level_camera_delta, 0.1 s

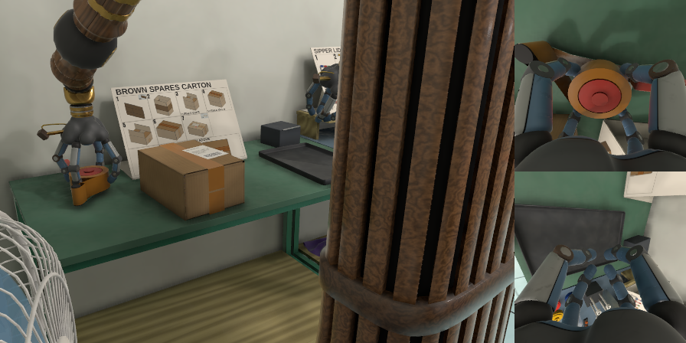R 209 309 1447, -35 86 37, 19 -32 93, 28, tips 0 -24 179, 24 0 179, 0 24 179, -24 0 179. L -476 452 1215, 1 100 -1, -100 1 7, 101, tips 0 61 178, 61 0 178, 0 -60 178, -58 0 179. Base. Camera 1296, 0 33 94, 100 -1 0

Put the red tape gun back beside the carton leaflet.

R500500500500500500499t500500500i500500500m500500500r500500500 L500505501500500501485t500480495i469500491m502530491r529500491 B500500500
